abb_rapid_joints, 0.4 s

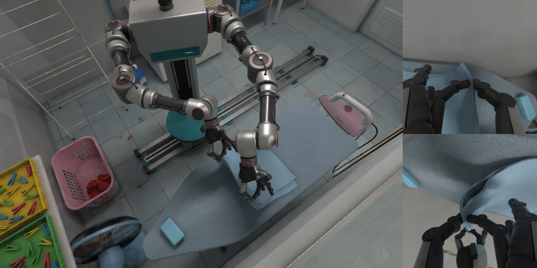R joints 92 -5 -88 58 -124 68 121, 719 139 1032, 65 13 -75, -51 81 -30, 0, tips 0 -16 144, 23 78 145, 0 1 139, -23 78 145. L joints 92 19 -96 35 -101 46 -40, 905 230 1032, 70 1 -71, 33 -89 31, 1, tips 0 12 143, 23 -78 145, 0 -6 141, -23 -78 145. Torso joints 696. Base. Camera 1074 65 1913, -48 1 -88, 13 99 -7
T_ROB_R: MoveAbsJ [92.0,-4.9,-88.0,58.4,-123.6,68.1,121.0], vmax, fine, tool0;
T_ROB_R: g_MoveTo 0.0;
T_ROB_R: Set_thumb [0.0,-16.4,144.3];
T_ROB_R: Set_index [23.0,78.1,144.8];
T_ROB_R: Set_middle [0.0,1.1,138.6];
T_ROB_R: Set_ring [-23.0,77.5,145.1];
T_ROB_L: MoveAbsJ [92.0,18.6,-96.3,35.2,-101.3,46.2,-39.6], vmax, fine, tool0;
T_ROB_L: g_MoveTo 0.7;
T_ROB_L: Set_thumb [0.0,12.3,143.3];
T_ROB_L: Set_index [23.0,-77.9,145.2];
T_ROB_L: Set_middle [0.0,-6.0,141.1];
T_ROB_L: Set_ring [-23.0,-77.5,144.8];
Set_torso [696.3];
Set_base [0.0,0.0,0.0];

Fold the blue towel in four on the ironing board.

T_ROB_R: MoveAbsJ [92.3,-5.7,-88.1,58.1,-123.8,68.5,121.3], vmax, fine, tool0;
T_ROB_R: Set_thumb [0.0,13.0,128.0];
T_ROB_R: Set_index [23.0,78.3,144.4];
T_ROB_R: Set_middle [0.0,-25.4,122.0];
T_ROB_R: Set_ring [-23.0,78.4,145.2];
T_ROB_L: MoveAbsJ [92.2,19.9,-96.4,37.1,-101.5,46.1,-38.8], vmax, fine, tool0;
T_ROB_L: g_MoveTo 0.0;
T_ROB_L: Set_thumb [0.0,-14.4,128.0];
T_ROB_L: Set_index [23.0,-78.0,144.5];
T_ROB_L: Set_middle [0.0,25.2,120.8];
T_ROB_L: Set_ring [-23.0,-77.8,144.9];
Set_base [-12.2,25.2,0.0];
